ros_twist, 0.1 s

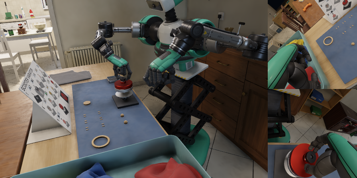R 427 2 159, 0 0 -100, -65 76 0, 37, tips 15 21 124, 24 73 125, 6 73 125, -10 40 66, -22 39 60. L 489 399 260, 0 0 -100, -94 34 0, 20, tips 17 -22 106, 17 -71 108, 6 -44 74, -10 -40 66, -21 -39 59. Base. Camera 913 922 572, -47 -78 -43, -84 54 -6

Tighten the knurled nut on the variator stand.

right_twist: {linear: {x: 0.003, y: -0.001, z: -0.002}, angular: {x: 0.04, y: -0.01, z: 1.93}}
right_gripper: {position: 0.037}
right_thumb: {thumb_x: 0.000, thumb_y: 0.000, thumb_z: 0.000}
right_index: {index_x: 0.000, index_y: 0.000, index_z: 0.000}
right_middle: {middle_x: 0.000, middle_y: 0.000, middle_z: 0.000}
right_ring: {ring_x: 0.000, ring_y: 0.000, ring_z: 0.000}
right_little: {little_x: 0.000, little_y: 0.000, little_z: 0.000}
left_twist: {linear: {x: 0.000, y: 0.000, z: 0.000}, angular: {x: 0.00, y: 0.00, z: 0.00}}
left_gripper: {position: 0.020}
left_thumb: {thumb_x: 0.000, thumb_y: 0.000, thumb_z: 0.000}
left_index: {index_x: 0.000, index_y: 0.000, index_z: 0.000}
left_middle: {middle_x: 0.000, middle_y: 0.000, middle_z: 0.000}
left_ring: {ring_x: 0.000, ring_y: 0.000, ring_z: 0.000}
left_little: {little_x: 0.000, little_y: 0.000, little_z: 0.000}
cmd_vel: {linear: {x: 0.000, y: 0.000}, angular: {z: 0.00}}
